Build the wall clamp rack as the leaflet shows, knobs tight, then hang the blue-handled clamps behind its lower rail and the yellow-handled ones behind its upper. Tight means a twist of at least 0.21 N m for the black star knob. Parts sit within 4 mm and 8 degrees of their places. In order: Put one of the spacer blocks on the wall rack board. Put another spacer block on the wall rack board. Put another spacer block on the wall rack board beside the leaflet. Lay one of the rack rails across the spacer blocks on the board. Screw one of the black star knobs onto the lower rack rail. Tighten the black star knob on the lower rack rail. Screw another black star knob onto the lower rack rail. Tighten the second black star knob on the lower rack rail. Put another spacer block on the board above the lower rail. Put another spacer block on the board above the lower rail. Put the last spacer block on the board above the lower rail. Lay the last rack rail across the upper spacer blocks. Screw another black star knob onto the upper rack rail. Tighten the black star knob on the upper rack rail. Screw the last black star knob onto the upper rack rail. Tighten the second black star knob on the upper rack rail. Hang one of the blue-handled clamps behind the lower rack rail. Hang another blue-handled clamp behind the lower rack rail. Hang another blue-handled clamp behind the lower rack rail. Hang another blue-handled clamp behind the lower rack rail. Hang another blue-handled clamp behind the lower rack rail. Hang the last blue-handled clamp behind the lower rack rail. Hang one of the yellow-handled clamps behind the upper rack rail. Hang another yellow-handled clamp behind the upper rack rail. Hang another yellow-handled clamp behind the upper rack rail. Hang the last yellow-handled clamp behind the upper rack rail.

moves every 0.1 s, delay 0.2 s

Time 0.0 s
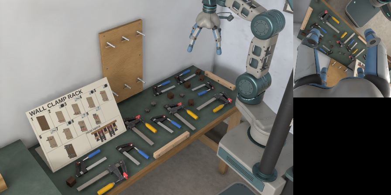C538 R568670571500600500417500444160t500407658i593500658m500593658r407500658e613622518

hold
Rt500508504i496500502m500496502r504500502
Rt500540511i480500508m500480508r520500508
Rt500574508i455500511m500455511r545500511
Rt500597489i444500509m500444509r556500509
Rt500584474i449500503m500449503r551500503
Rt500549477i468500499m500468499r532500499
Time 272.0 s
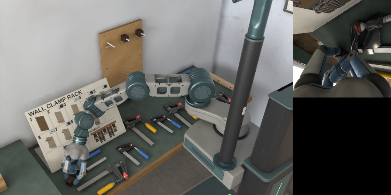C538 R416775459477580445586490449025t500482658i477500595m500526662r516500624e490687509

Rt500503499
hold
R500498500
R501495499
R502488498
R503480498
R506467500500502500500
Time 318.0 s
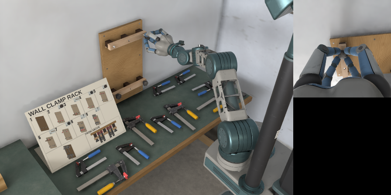C538 R503677600435500576444568452023t500481657i521500657m500523657r479500657e567650489

R499500502i483502491r517502491
R499500502i483502491r517502491
Ri483502492m501483492r517502492
R499500502i483502492m501483492r517502492
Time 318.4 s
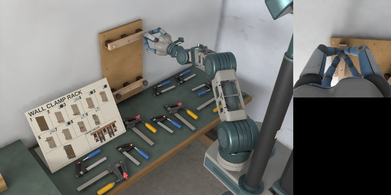C538 R502676601435500576449575457023t500481657i521500657m500523657r479500657e567650490

R499500502i483502492m501483492r517502492
R499500502i483502491r517502491
R499500502i483502491r517502491
R500500502i483502491r517502491
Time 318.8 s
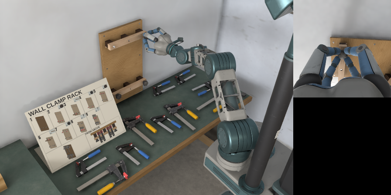C538 R502676601435500576449574456023t500481657i521500657m500523657r479500657e566651490

R500500502i483502492m501483492r517502491
R500500500i483502492m501483492r517502492
R501500500i483502492m501483492r517502492
Ri483502492m501483492r517502492
Ri483502492m501483492r517502491
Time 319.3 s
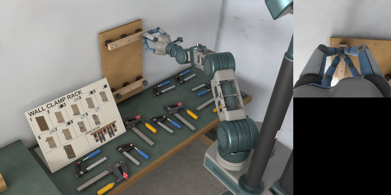C538 R501676602435500576449574456023t500480657i521500657m500523657r479500657e566651490

Ri483502492m501483492r518502491
Ri483502492m501483492r518502491
R501500501499500501500i483502492m501483492r518502491
R501500502494500508500i483502491r517502491
R501500502487500516500i483502492m501483492r518502491
R501500502479500524500i483502492m501483492r518502491
R500500502472500531500i483502492m501483492r518502491
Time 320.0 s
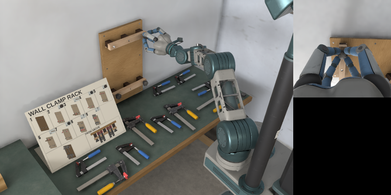C538 R501676602435500576444567452023t500481657i521500657m500523657r479500657e566650491

R500500502469500535500i483502492m501483492r518502491
R500500501469500536500i483502492m501483492r518502491
R500500501469500536500i483502491r517502491
R500500501468500536500i483502491r517502491
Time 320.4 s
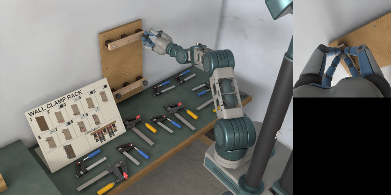C538 R501677602435500576424505435023t500481657i521500657m500523657r479500657e565648492

R500500501468500536500i483502491r517502491
R500499501469500536500i483502492m501483492r517502492
R500499501469500536500i483502492m501483492r517502492
R500499501468500536500i483502492m501483492r517502492
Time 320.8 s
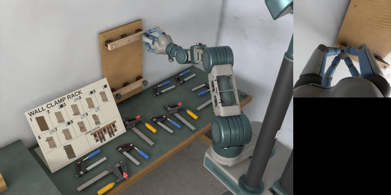C538 R501677602435500576436446445023t500480657i522500657m500523657r479500657e564645494

R500499501468500536500i483502491r517502491
R500498501469500536500i482502491r517502491
R500498502469500536500i482502491r517502491
R500498502469500536500i483502492m501483492r517502492
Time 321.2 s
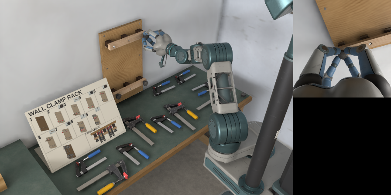C538 R501677602435501576477405481023t500480657i522500657m500523657r480500657e563642495

R501498501469500536500i483502492m501483492r517502492
R501498501469500536500i483502492m501483492r517502492
R501498502469500536500i482502491m501483492r517502491
R501498502469501536500i482502491m501483492r517502491
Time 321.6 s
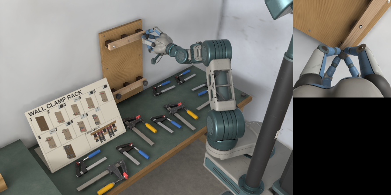C538 R501677601435501576529408525023t500480657i522500657m500522657r480500657e563640497

R501498502469501536500i482502491m501484492r517502491
R501498502469500537500i482502491m501484492r517502491
R501498502469500537500i483502491m501484492r517502491
R502498502469500536500i483502491m501484492r517502491
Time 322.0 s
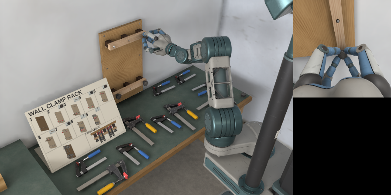C538 R501677601435501576567454558023t500480657i522500657m500522656r479500657e563638499

R502498503469500536500i483502491m501484492r517502491
R502498503469501536500i483502491m501484492r517502491
R502499503469501536500i483502491m501484492r517502491
R502499503469500536500i483502492m501484492r518502491
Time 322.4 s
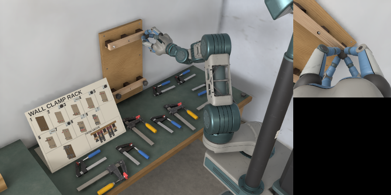C538 R501677601435500576574522564023t500480657i521500656m500522656r479500657e563636501

R502499502469500536500i483502492m501484492r518502491
R502499502470501535500i483502492m501484492r518502491
R502499503475501529500i483502492m501484492r518502491
R502500503482500521500i483502492m501484492r517502491
